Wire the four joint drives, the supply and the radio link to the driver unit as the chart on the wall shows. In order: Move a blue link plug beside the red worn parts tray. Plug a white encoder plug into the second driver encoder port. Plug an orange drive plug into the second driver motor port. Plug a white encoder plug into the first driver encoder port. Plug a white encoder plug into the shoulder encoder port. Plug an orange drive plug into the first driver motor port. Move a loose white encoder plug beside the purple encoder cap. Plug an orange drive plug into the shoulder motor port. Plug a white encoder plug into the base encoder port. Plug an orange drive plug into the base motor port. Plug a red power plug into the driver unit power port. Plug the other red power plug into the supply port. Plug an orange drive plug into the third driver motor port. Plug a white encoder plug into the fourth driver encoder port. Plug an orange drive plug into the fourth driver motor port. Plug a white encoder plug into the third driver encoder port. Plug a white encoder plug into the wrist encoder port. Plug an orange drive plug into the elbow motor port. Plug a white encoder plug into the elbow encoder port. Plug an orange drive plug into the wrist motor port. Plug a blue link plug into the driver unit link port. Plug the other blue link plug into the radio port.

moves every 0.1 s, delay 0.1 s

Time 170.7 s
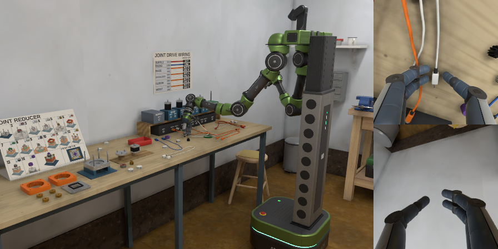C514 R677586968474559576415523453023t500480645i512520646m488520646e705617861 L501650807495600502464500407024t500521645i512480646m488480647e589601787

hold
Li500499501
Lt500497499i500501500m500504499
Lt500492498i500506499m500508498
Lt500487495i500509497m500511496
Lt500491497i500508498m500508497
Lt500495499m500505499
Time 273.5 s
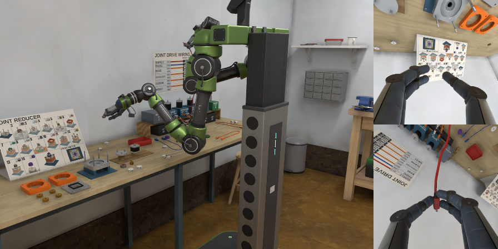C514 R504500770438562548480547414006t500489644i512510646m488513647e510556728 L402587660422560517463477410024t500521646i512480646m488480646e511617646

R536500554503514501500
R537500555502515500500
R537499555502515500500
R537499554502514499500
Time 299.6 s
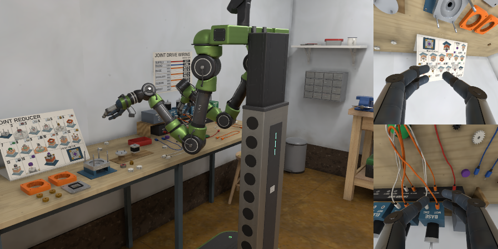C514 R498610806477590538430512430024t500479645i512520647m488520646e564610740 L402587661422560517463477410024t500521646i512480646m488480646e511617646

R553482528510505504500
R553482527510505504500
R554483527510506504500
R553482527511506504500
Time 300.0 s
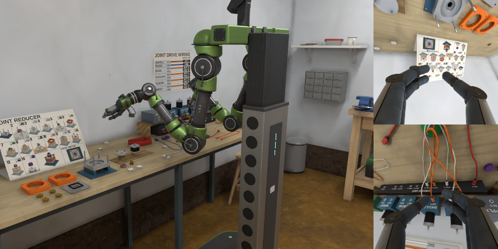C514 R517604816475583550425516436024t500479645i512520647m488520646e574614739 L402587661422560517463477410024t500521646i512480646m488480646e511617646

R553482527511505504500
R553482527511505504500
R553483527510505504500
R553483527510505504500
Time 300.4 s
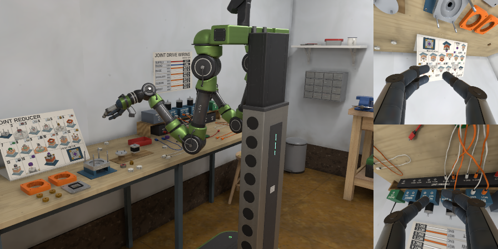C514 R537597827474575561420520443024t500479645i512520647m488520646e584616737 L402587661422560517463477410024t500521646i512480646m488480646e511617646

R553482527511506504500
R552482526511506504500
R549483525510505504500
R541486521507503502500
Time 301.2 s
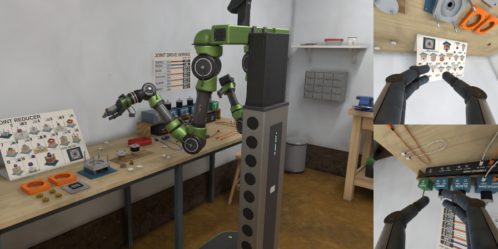C514 R568587843476560576414523455024t500479645i512520647m488520646e592617736 L402587661422560517463477410024t500521646i512480646m488480646e511617646

hold
hold
hold
R500501499
hold
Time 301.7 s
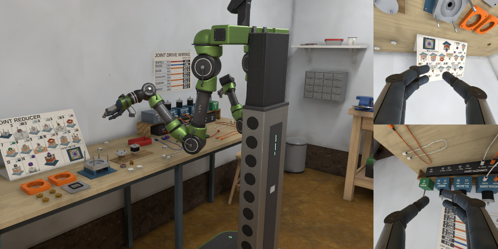C514 R568586843476560577414523455024t500479645i512520647m488520646e592617736 L402587661422560517463477410024t500521646i512480646m488480646e511617646

hold
hold
hold
B500495500
B500488500
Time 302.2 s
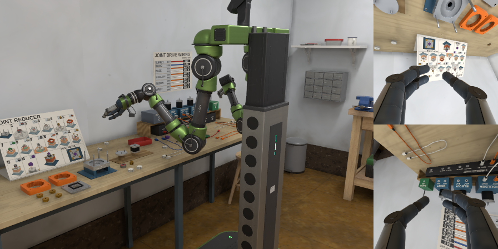C514 R568587843476560577414523455024t500479645i512520647m488520646e592617736 L402587661422560517463477410024t500521646i512480646m488480646e511617646

B500479500
B500471499
B500464499
B500458499
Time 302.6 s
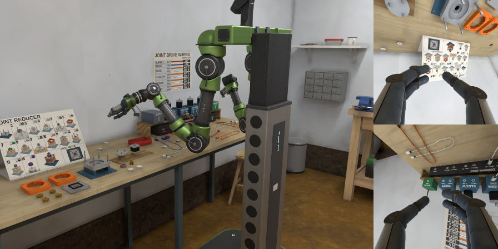C514 R575587851476560577414523455024t500479645i512520647m488520646e598617742 L409587668422560517463477410024t500521646i512480646m488480646e516617653

B500452499
B500446499
B500442499
B500438499
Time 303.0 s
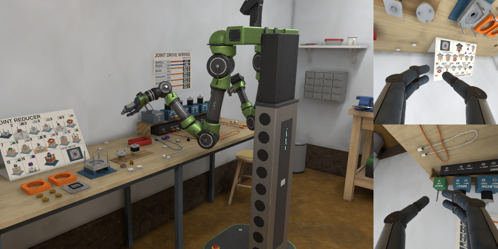C514 R588586864476560577414523455024t500479645i512520647m488520646e612617758 L421587682422560517463477410024t500521646i512480646m488480646e530617668

B500434498
B500431498
B500430498
B499430499
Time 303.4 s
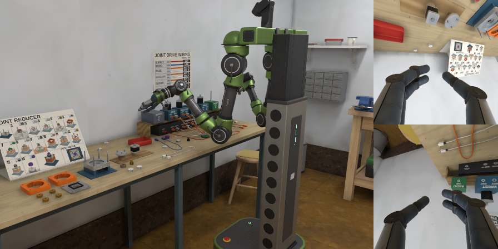C514 R611587889477560577413523456024t500479645i512520647m488520646e632617778 L443587708422560517462477410024t500521646i512480646m488480646e549617689

B499431499
B500432499
B500434498
B500437498
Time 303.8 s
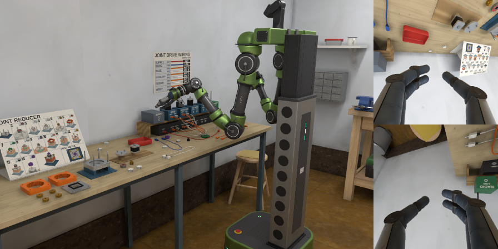C514 R633587911477560577413523456024t500479645i512520647m488520646e653617801 L464587730422560518462477410024t500521646i512480646m488480646e570617712

B500441499
B500446499
B500452499
B500458499
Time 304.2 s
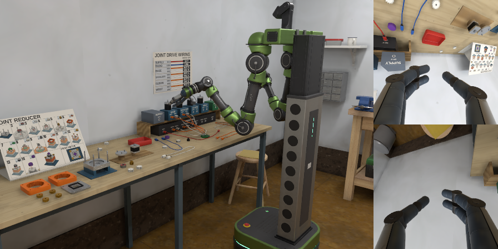C514 R651587930477560577413523456024t500479645i512520647m488520646e671617820 L482587750422560518462477411024t500521646i512480646m488480646e588617731

B500464499
B500471499
B500479500
B500486500
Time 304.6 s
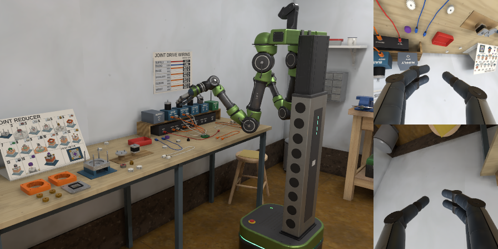C514 R661587940477560577413523457024t500479645i512520647m488520646e683617831 L492587761422560518461477411024t500521646i512480646m488480646e599617743

hold
hold
hold
hold
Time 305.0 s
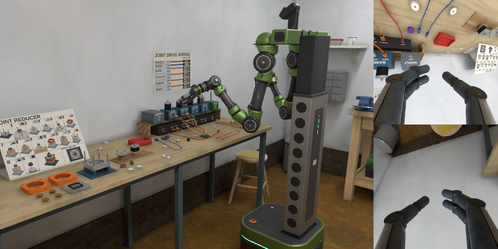C514 R663587942478560577413523457024t500479645i512520647m488520646e685617834 L493587762422560518461477411024t500521646i512480646m488480646e601617746

hold
hold
L509502508
L516506517500501500500
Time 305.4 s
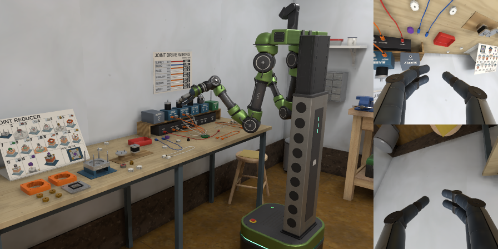C514 R663587942478560577413523457024t500479645i512520647m488520646e685617834 L493587762422560518461477411024t500521646i512480646m488480646e601617746

L525509527497506497500
L529511532493512494500
L532511535491516492500
L533512536490517491500
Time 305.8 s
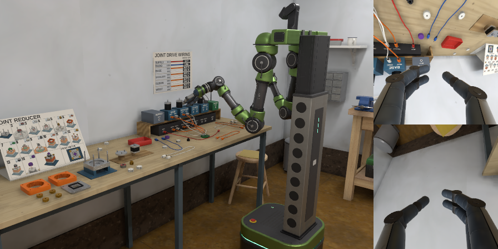C514 R663587941478560577413523457024t500479645i512520647m488520646e685617834 L502590772426564522453474416024t500521646i512480646m488480646e606618745

L533512537490518491500
L533513537490518491500
L532514536490518491500
L532515536490518491500
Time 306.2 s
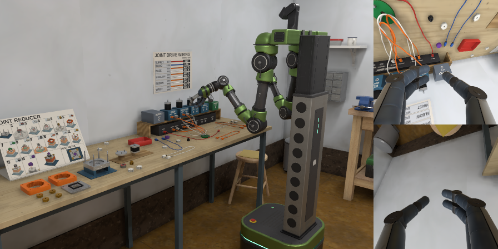C514 R663587942478560577413523457024t500479645i512520647m488520646e685617834 L514595786439575527433470432024t500521646i512480646m488480646e609618745

L532516536491518491500
L532517536491518491500
L531519535490518491500
L530520535490518491500
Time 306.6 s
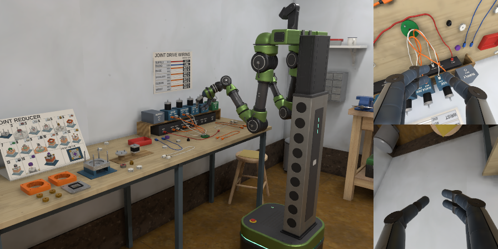C514 R663587942478560577413523457024t500479645i512520647m488520646e685617834 L526602799454584529417471453024t500521646i512480646m488480646e610618745

L530522534490517491500
L529523534491517491500
L529525533491518491500
L528526533491518491500
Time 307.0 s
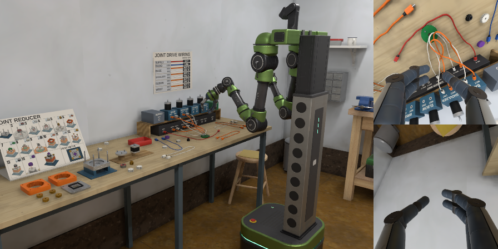C514 R663587942478560577413523457024t500479645i512520647m488520646e685617834 L537610812470592525406476476024t500521646i512480646m488480646e610618748

L528527532490518491500
L528527532490517491500
L528527533490517491500
L529527533491517491500
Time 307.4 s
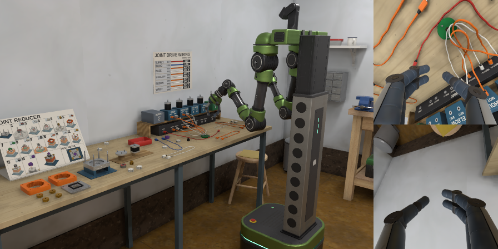C514 R663587942478560577413523457024t500479645i512520647m488520646e685617834 L548620824485597518401485500024t500521646i512480646m488480646e609618751

L528527533491518491500
L527526531491517492500
L524523527494513494500
L520519521496507496500
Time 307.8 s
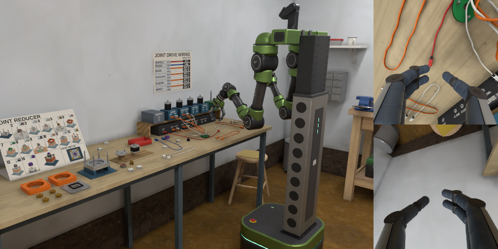C514 R663587942478560577413523457024t500479645i512520647m488520646e685617834 L558631836498600507403497522024t500521646i512480646m488480646e607617757

L513511513
L506504505500501499500
hold
hold
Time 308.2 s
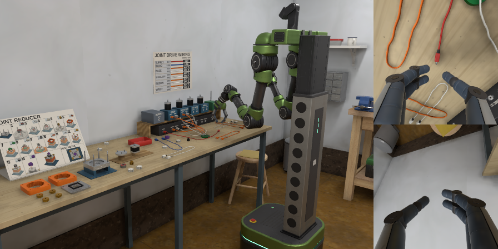C514 R663587942478560577413523457024t500479645i512520647m488520646e685617834 L563635841501600505404500526024t500521646i512480646m488480646e607616760

hold
L500500499
L500501498
L498506495500501500500
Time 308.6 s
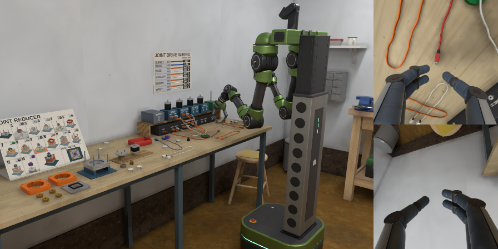C514 R663587942478560577413523457024t500479645i512520647m488520646e685617834 L563635841501600505404500526024t500521646i512480646m488480646e607616760

L496513491500503500500
L494523487500505500500
L494529486500505500500
L496529488500504500500
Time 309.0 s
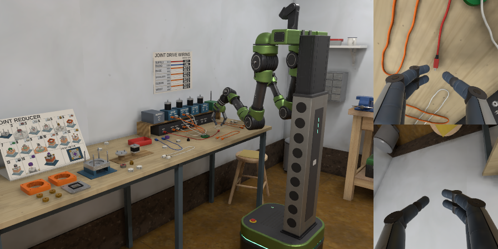C514 R663587942478560577413523457024t500479645i512520647m488520646e685617834 L561641838502600505405500530024t500521646i512480646m488480646e608617757

L498525492
L499518496
L500513498
L500508499
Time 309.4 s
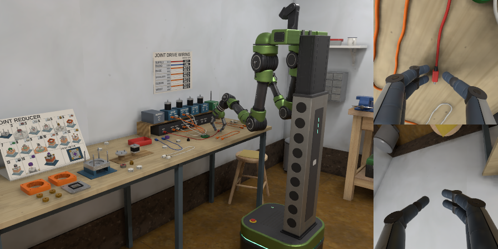C514 R663587942478560577413523457024t500479645i512520647m488520646e685617834 L560649835502600504406500533024t500521646i512480646m488480646e610618751

L500505499
hold
hold
Li500500501
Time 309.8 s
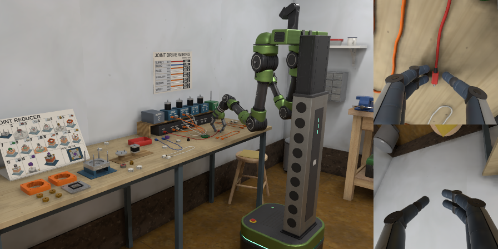C514 R663587942478560577413523457024t500479645i512520647m488520646e685617834 L560650835501600505406500533024t500521645i512480646m488480646e610618751

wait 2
Lt500495500i500504500m500505500
hold
Lt500495500
Lt500495500i500504500m500505500
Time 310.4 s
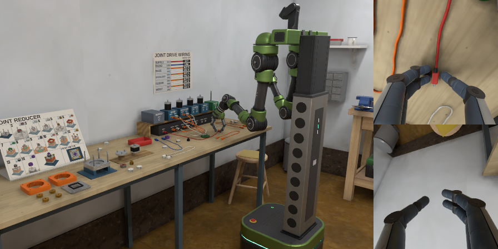C514 R663587942478560577413523457024t500479645i512520647m488520646e685617834 L560650835501600505406500533018t500518646i512482646m488483646e610618751

L501502499t500495500i500504500m500505500
Lt500495500m500505500
Lt500495500i500504500m500505500
Lt500499500i500504501m500501500
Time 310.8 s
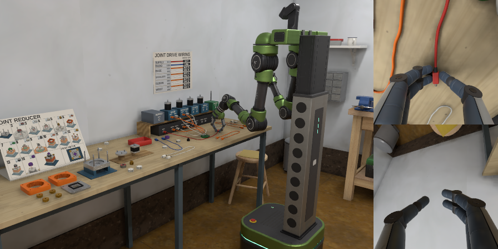C514 R663587942478560577413523457024t500479645i512520647m488520646e685617834 L560650835501600505406499533011t500515646i512486646m488488647e610618751

Li500504501
Li500505500m500500499
Li500505500
Lt500498499i500501499m500502499
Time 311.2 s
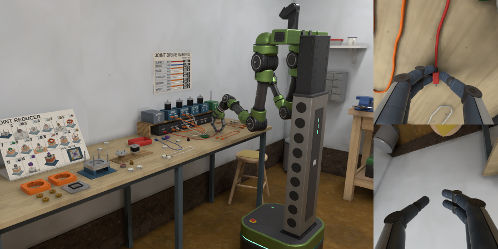C514 R663587942478560577413523457024t500479645i512520647m488520646e685617834 L560650835501600505406499533010t500515646i512489647m488488647e610618751

Lt500494498i500502499m500504499
Lt500491497i500504498m500506498
Lt500490497i500506498m500507498
Lt500491497
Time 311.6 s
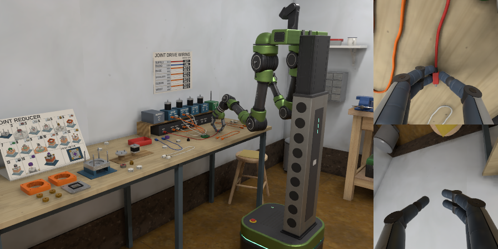C514 R663587942478560577413523457024t500479645i512520647m488520646e685617834 L560650835501600505406500533007t500514645i512490646m488488647e610618751

hold
hold
L501492499t500488495i500509497m500510496
L501480499t500486493i500511495m500512495
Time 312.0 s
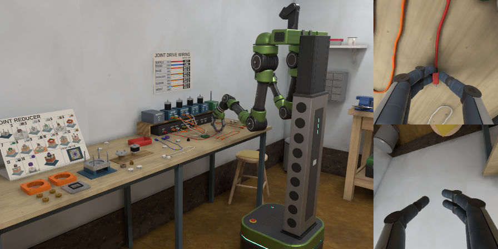C514 R663587942478560577413523457024t500479645i512520647m488520646e685617834 L560650835501600505406500533007t500513645i512490646m488488647e610618751

L501463498500499501500t500485493i500512495
L501451495500498503500
L503444489499495506500
L504442483499493509500
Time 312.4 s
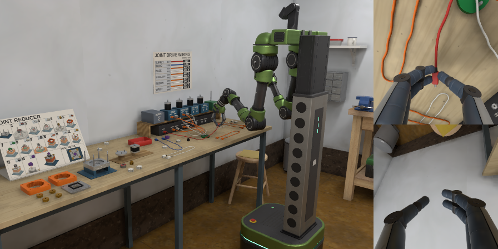C514 R663587942478560577413523457024t500479645i512520647m488520646e685617834 L560637834499600505405498531006t500512645i512490646m488488647e609617753

L506445474500491509500
L507449465500490509500
L504454458500488508500
L499459453500486507500
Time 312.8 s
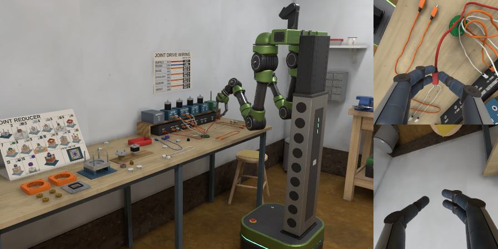C514 R663587942478560577413523457024t500479645i512520647m488520646e685617834 L562617825487599504403486520006t500512645i512490646m488488647e609617755

L489464451500483506500
L479469451500481505500
L470475454500479505500
L465479457499478504500
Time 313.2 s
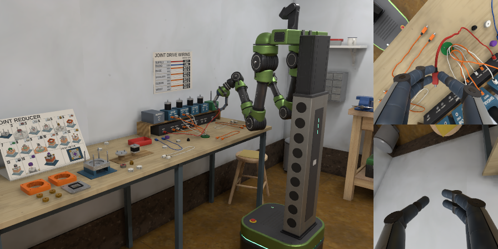C514 R663587942478560577413523457024t500479645i512520647m488520646e685617834 L557605808479598502402479500006t500512645i512490646m488488647e609617753

L459483459500478504500
L454486461500478503500
L449489464501479502500
L446492468502480501500
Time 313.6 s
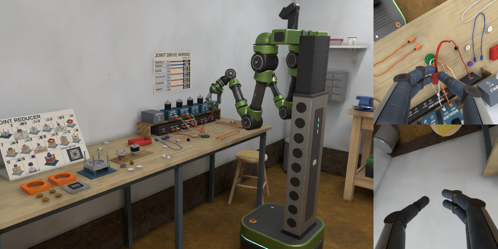C514 R663587942477560577413523457024t500479645i512520647m488520646e685617834 L542599794476597497407476474006t500512645i512490646m488488647e604617756

L442495475501482500500
L439499481501483499500
L437502487501485498500
L437506491502487498500
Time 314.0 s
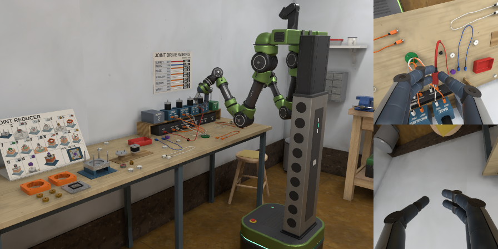C514 R663587942478560577413523457024t500479645i512520647m488520646e685617834 L521597786478597494414478453006t500512645i512490646m488488647e592613761

L437508496502490497500
L438511499503491497500
L438514503504491496500
L440519506504492495500
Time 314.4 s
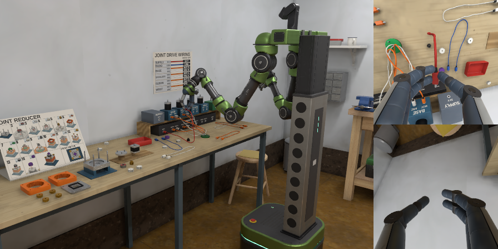C514 R662587942478560577413523457024t500479645i512520647m488520646e685617834 L498601785484599494421484442006t500512645i512490646m488488647e577607764

L444524512504493494500
L449530517505494493500
L455535522505495492500
L460537523505495492500
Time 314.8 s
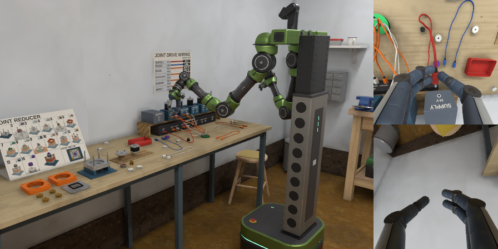C514 R662587941478560577413523457024t500479645i512520647m488520646e685617834 L479610790494600498425494434006t500512645i512490646m488488647e564599768

L469533522
L478527518
L488516511
hold
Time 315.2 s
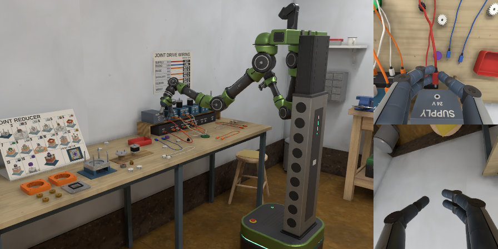C514 R662587942478560577413523457024t500479645i512520647m488520646e685617834 L468622798500600501427501431006t500512645i512490646m488488647e555590771

hold
hold
hold
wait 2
L500500499
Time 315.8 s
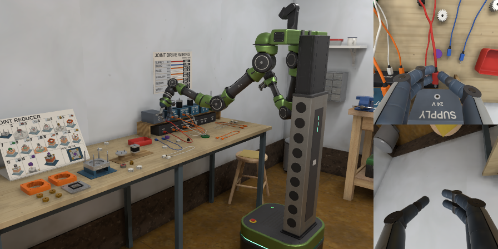C514 R662587941478560577413523457024t500479645i512520647m488520646e685617834 L467623799499600501427500431006t500512645i512490646m488488647e554590772

hold
hold
hold
L498499500
L495499501500501500500
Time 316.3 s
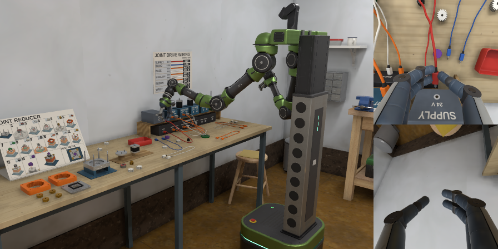C514 R662587941478560577413523457024t500479645i512520647m488520646e685617834 L467623798499600501427500431006t500512645i512490646m488488647e554589772

L491499503
L489499505499502499500
L490499506
L492498507
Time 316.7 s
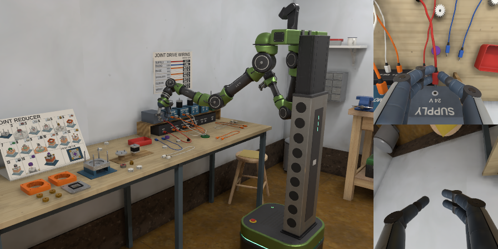C514 R662587941478560577413523457024t500479645i512520647m488520646e685617834 L463623800500600500426500433006t500512645i512490646m488488647e552587773

L494499506
L495498504
L497498503501501501500
L497497502502501502500
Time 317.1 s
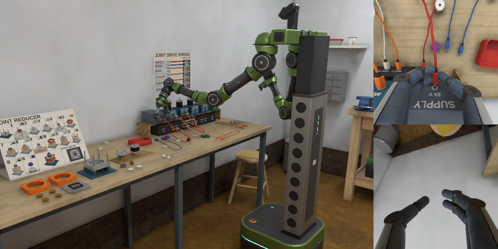C514 R662587942478560577413523457024t500479645i512520647m488520646e685617834 L461623802501600500426500433006t500512645i512490646m488488647e549583774

L499497501502500502500
hold
hold
hold
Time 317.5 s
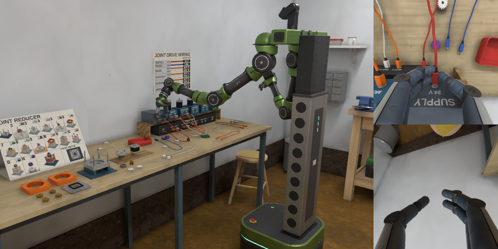C514 R662587941478560577413523457024t500479645i512520647m488520646e685617834 L460622802499600502426501433006t500512645i512490646m488488647e549583774

hold
L498497501502500503500
L497496502504500504500m500514494
L496496504505500505500i500512495
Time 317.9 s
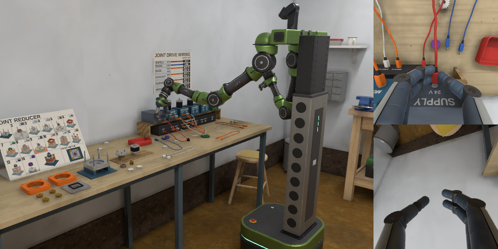C514 R662587941478560577413523457024t500479645i512520647m488520646e685617834 L460622803498600503426500433006t500512645i512490646m488487647e550583774

L495496505504500504500
L494496506503500503500
L494496506
L494495506
